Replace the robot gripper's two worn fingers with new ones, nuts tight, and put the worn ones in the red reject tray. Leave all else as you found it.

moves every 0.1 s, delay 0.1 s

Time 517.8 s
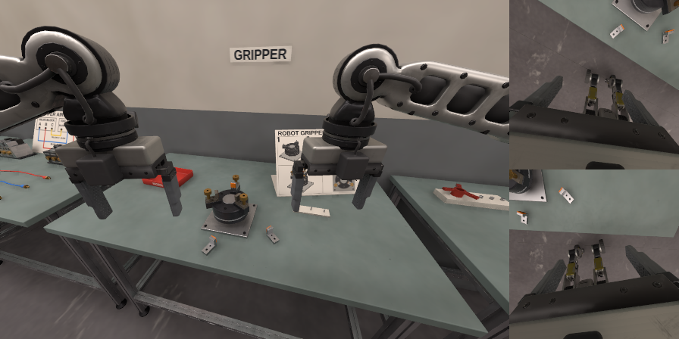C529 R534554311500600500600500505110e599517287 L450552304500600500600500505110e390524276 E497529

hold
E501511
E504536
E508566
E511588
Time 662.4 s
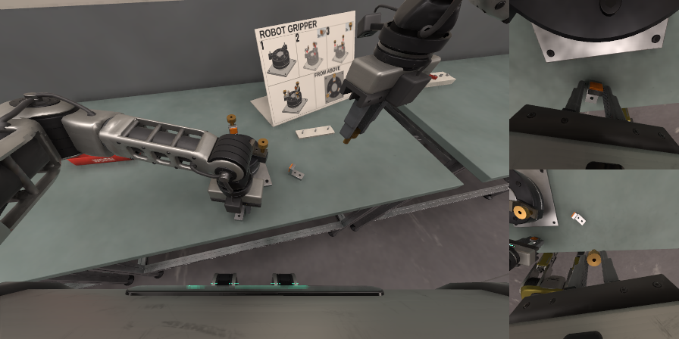C556 R544555308500600500592501539024e608517279 L487606289500600500599500486022e415543298 E500555

hold
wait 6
L500492500500501500500
L500484500500502500500
L500474501500503500500
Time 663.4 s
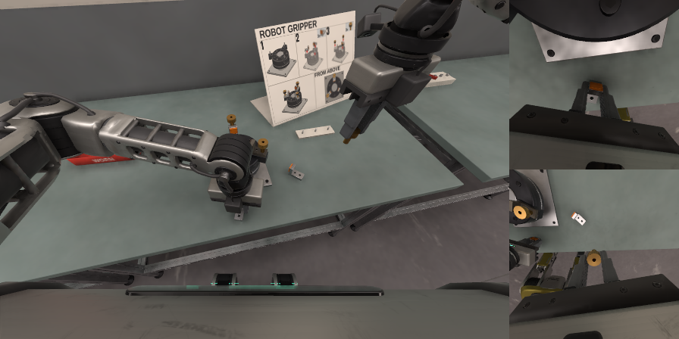C556 R544555308500600500592501539024e608517279 L487605289500600500599500485021e415543298 E500555

L499468500500504500500
L500466500500504500500
L500467501500504500500
L500468502500505500500
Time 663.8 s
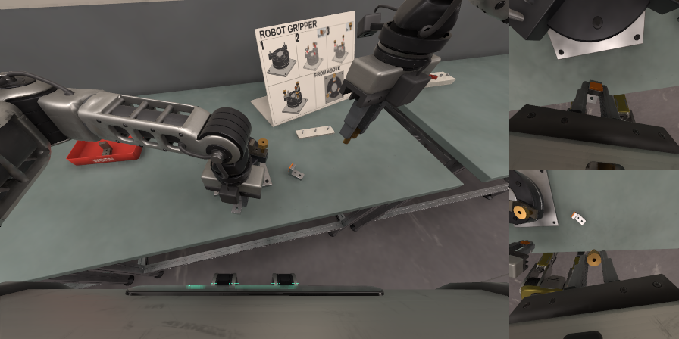C556 R544555308500600500592501539024e608517279 L486593289500600500598500480021e415536300 E500555

L498471503500506501500
L496477506500508501500
L496483510500510500500
L495486513500511500500
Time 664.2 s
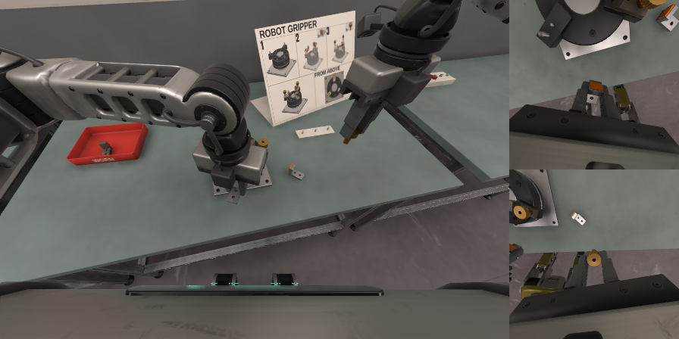C556 R544555308500600500592501539024e608517279 L486580291500600500596500471021e414529300 E500555

L494487514500512500500
L494486514500512500500
L494486514500512500500
L493489515500512500500
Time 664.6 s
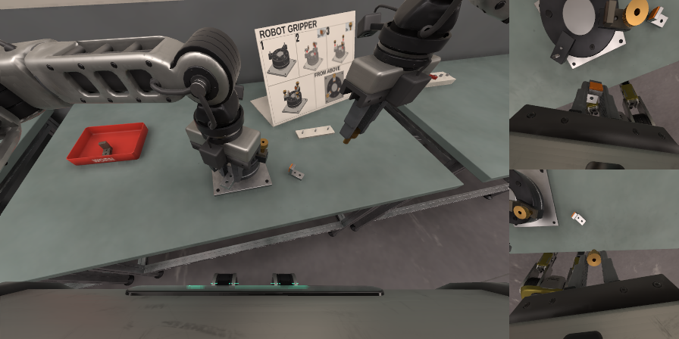C556 R544555308500600500592501539024e608517279 L483574297500600500589500455021e412526299 E500555

L492492517500511500500
L491496519500511500500
L490498521500512500500
L489500522501512500500
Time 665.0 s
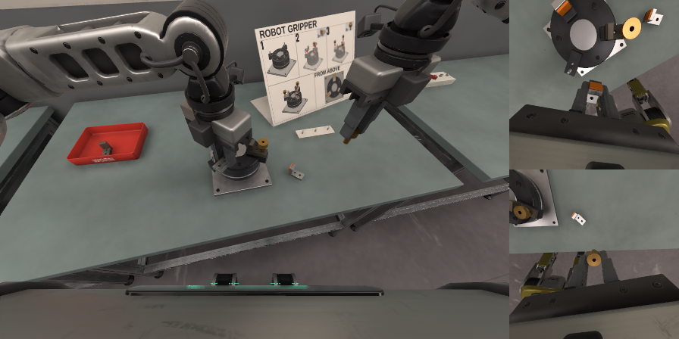C556 R544555308500600500592501539024e608517279 L480571304500600500580500440021e409524298 E500555

L488502521501511500500
L490506517500509500500e494500497
L493510513500506500500
L497511509
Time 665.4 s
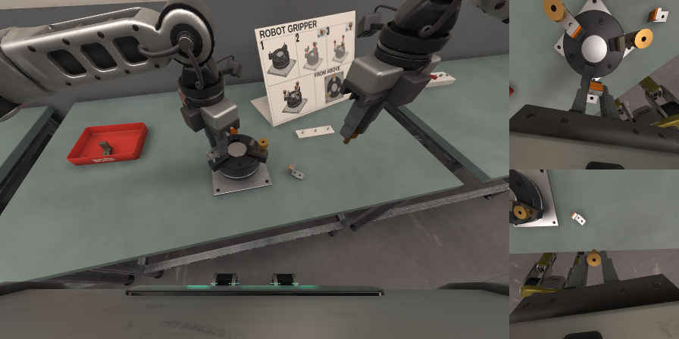C556 R544555308500600500592500539024e608517279 L475572313500600500569500428021e405525296 E500555

L498511505500501500500
L499507503
L500502501
hold
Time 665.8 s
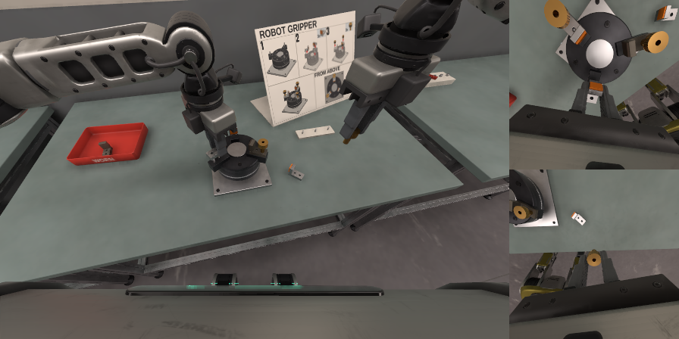C556 R544555308500600500592500539024e608517279 L474576315500600500567500426021e405527296 E500555

hold
hold
L499501500
L499502499
L499503499
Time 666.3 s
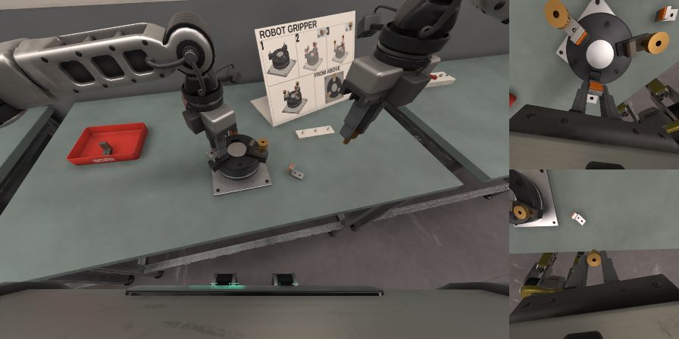C556 R544555308500600500592501539024e608517279 L474576315500600500567500426021e405527296 E500555

L499503500
L500504500
L500504499
L500505499
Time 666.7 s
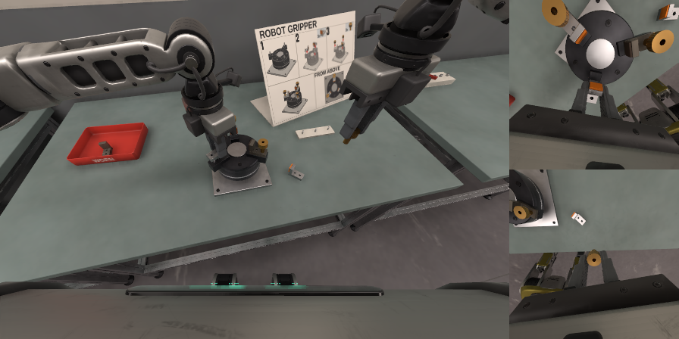C556 R544555308500600500592501539024e608517279 L474578315500600500567500426021e404527296 E500555

L500505499
L500505499
L500504500
L500504500
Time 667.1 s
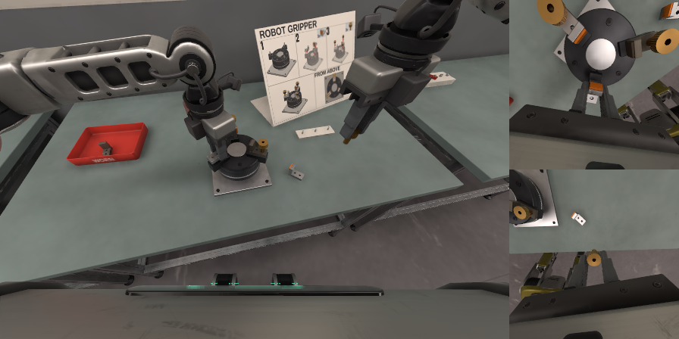C556 R544555308500600500592501539024e608517279 L474580315500600500567500426021e404528296 E500555

L500504500
L500503500
L500504499
L500504499
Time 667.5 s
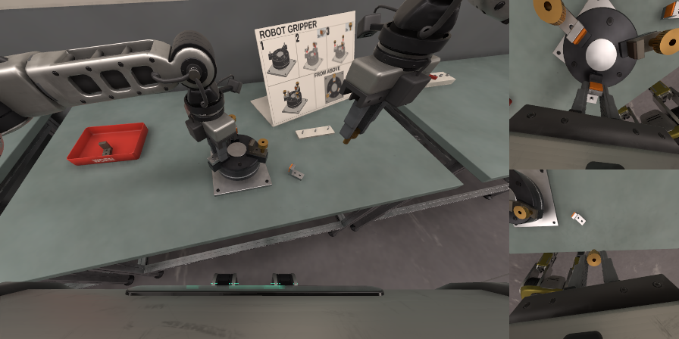C556 R544555308500600500592501539024e608517279 L474581315500600500567500426021e404529296 E500555

L499503499
L499503499
L499503500
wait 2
L499503500500501500521
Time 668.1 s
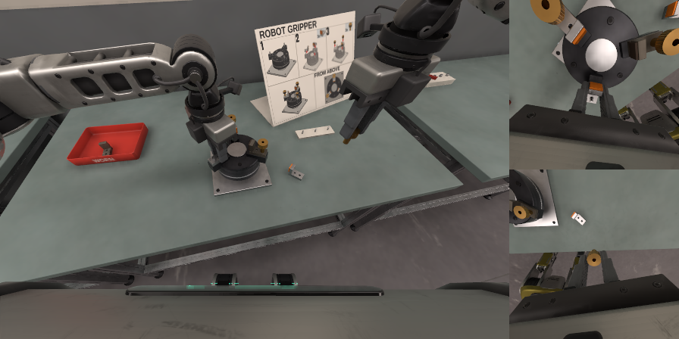C556 R544555308500600500592500539024e607517279 L474582315500600500567500426021e404530296 E500555

L499502499
hold
L500499500
hold
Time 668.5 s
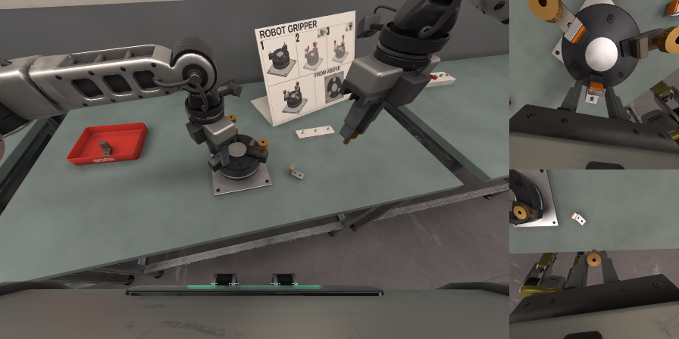C556 R544555308500600500592501539024e608517279 L474583315500600500566500425042e404530295 E500555

hold
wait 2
L500488500500500500504
L499476500
L500471500
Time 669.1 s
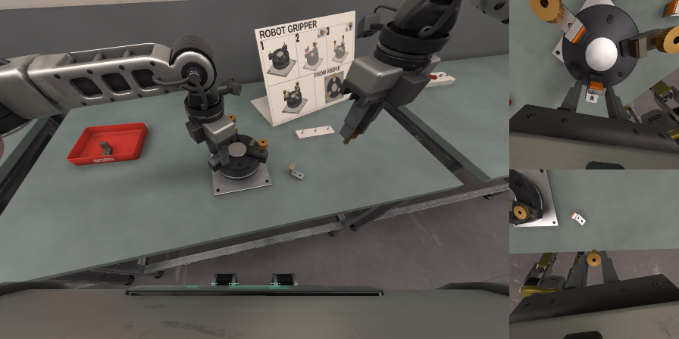C556 R544555308500600500592501539024e608517279 L474579315501600500566500425046e404527296 E500555

L500474499
L501484499
hold
L500499500500500500503
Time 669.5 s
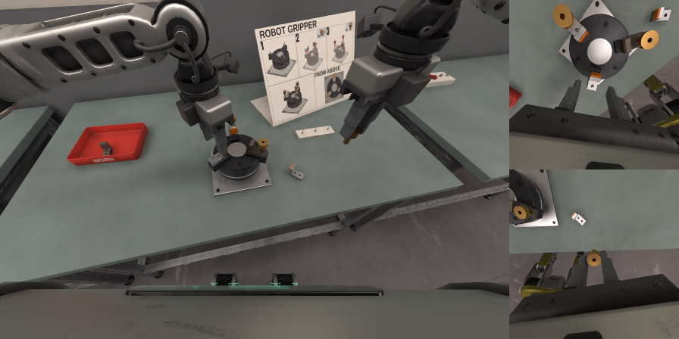C556 R544555308500600500592501539024e608517279 L474570315501600500566500425046e404524296 E500555

hold
L500500500500500500495
hold
hold
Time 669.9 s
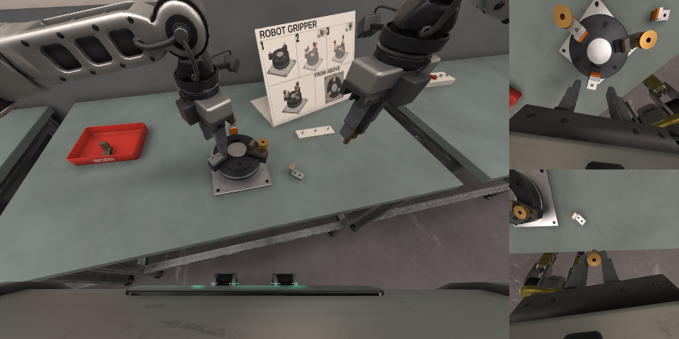C556 R544555308500600500592501539024e608517279 L474570315501600500566500425045e404524296 E500555

R492500500500498500500 L494497500500498500500
R484500501500497500500 L488492499500496500500
R475500502500495500500 L482487498500494500500
R470500503500493500500 L479485496500493500500
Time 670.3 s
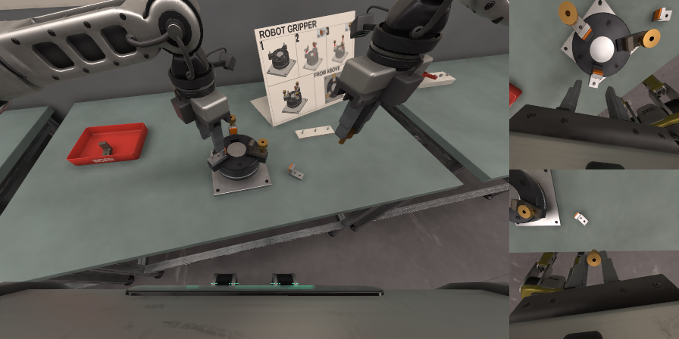C556 R540555308500600500591500541024e605516281 L471569315501600500569500427045e402523295 E500555

R467500503500493500500 L477484496500492500500
R466500503500493500500e474494520 L475484497500492500500
R467501502500493500500 L475487497500492500500
R467501502500493501500 L474491497500491501500
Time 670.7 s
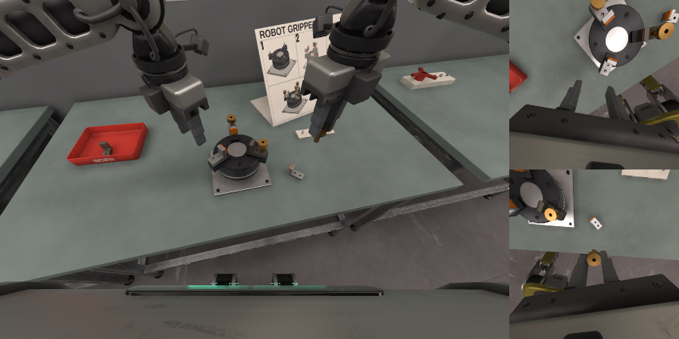C556 R527555310500600499586500550024e594515291 L462562313501600500576500435045e395521289 E500555

R467501503500493501500 L473494498500490501500
R467500503501493500500 L472495499500490500500
R467500502501493500500 L470496499499490500500
R467501502500492500500 L470496499499490500500
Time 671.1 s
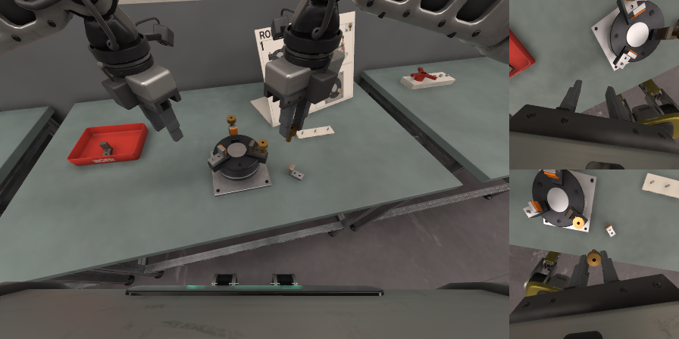C556 R512556311500600499581500559024e582514298 L450559312500600501585500447045e386520282 E500555

R468502501500492501500 L471496499500490500500
R468502500500492501500 L472496499500490500500e485497479
R468502500500492500500 L471496499500490500500
R468502501500492500500 L471496499500490500500
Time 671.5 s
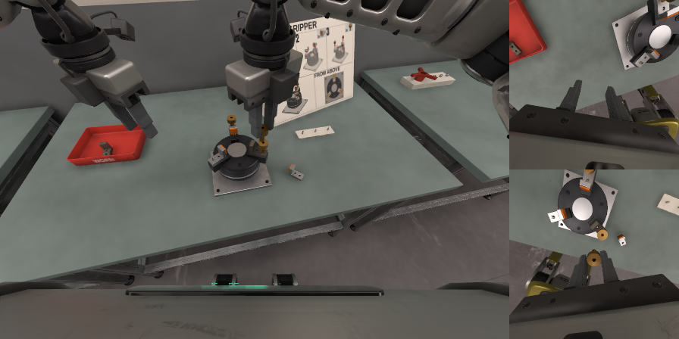C556 R498557311500600499573501568024e569514302 L437557312501600500592500460045e379520273 E500555

R468501501501492500500e470496504 L471496499500490501500
R469502501501492500500 L472497499500490501500
R468503501500492500500 L472497499500490500500
R468505501500492501500 L471496499500490500500
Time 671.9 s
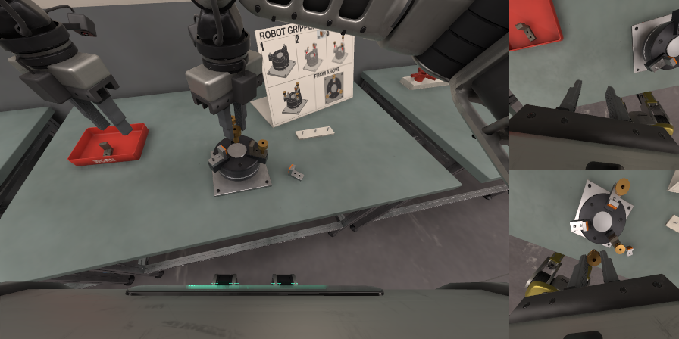C555 R486560317500600500563500578024e555516310 L426558317500600500597500477045e376523267 E500555

R473509501500493501500 L471495499500490500500
R479515501500495500500 L471495499500490500500
R486520501 L474496499500491501500
R492521501 L477498498500492501500
